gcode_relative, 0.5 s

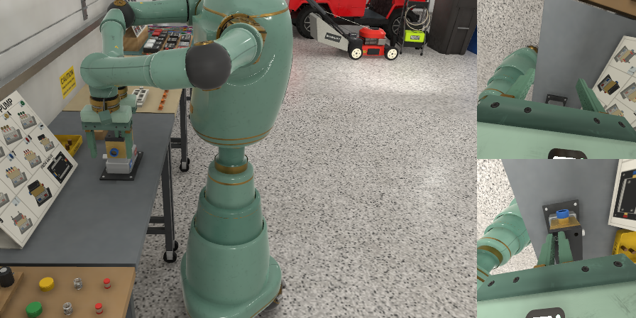R 384 73 1004, 1 0 -100, 99 -14 1, 9. L 399 328 1070, 0 0 -100, 98 -21 0, 77. Base. Camera 331 1276 1567, -24 -84 -49, -97 25 4

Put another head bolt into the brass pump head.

T1 G91 G1 X0.1 Y-0.4 Z5.2 A0.0 B0.0 C0.0 S20.7
